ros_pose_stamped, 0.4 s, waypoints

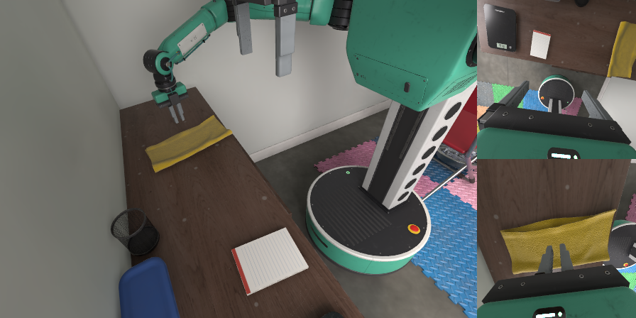R 746 -355 898, 0 1 -100, -98 -18 0, 15. L 613 96 1214, 1 2 -100, 0 -100 -2, 110. Camera 782 423 1342, -22 -70 -68, -91 40 -12
right_pose: {position: {x: 0.7456, y: -0.3549, z: 0.8980}, orientation: {x: -0.768, y: 0.641, z: 0.003, w: 0.001}}
right_gripper: {position: 0.0145}
left_pose: {position: {x: 0.6132, y: 0.0961, z: 1.2136}, orientation: {x: -1.000, y: -0.002, z: -0.004, w: 0.008}}
left_gripper: {position: 0.1100}

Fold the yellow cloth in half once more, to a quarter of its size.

right_pose: {position: {x: 0.7438, y: -0.3380, z: 0.8643}, orientation: {x: -0.765, y: 0.644, z: 0.002, w: 0.000}}
right_gripper: {position: 0.0545}
left_pose: {position: {x: 0.6132, y: 0.0959, z: 1.2133}, orientation: {x: -1.000, y: -0.001, z: -0.004, w: 0.008}}
